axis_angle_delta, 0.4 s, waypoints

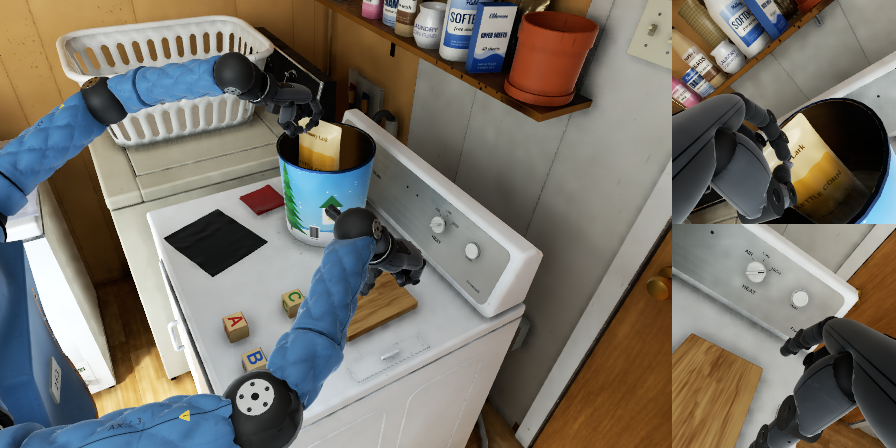R 726 -125 135, 1 10 -99, 100 -6 1, 66, tips 17 -9 123, 29 101 125, 6 44 75, -13 40 67. L 712 215 292, 25 7 -97, -93 -25 -26, 0, tips 17 -35 107, 25 -54 108, 6 -45 65, -13 -42 58. Camera 312 -605 782, 40 66 -64, 87 -49 3

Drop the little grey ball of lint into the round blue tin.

right position: 0.0 0.0 0.0; gripper: 6.6; thumb: 0.0 0.0 0.0; index: 0.1 0.1 0.0; middle: 0.0 0.0 0.0; ring: 0.0 0.0 0.0
left position: -0.2 0.0 1.2; rotation: 0.05 0.15 0.99 0.2; thumb: 0.0 0.1 0.0; index: 0.0 -0.1 0.0; middle: 0.0 0.0 0.0; ring: 0.0 0.1 0.1
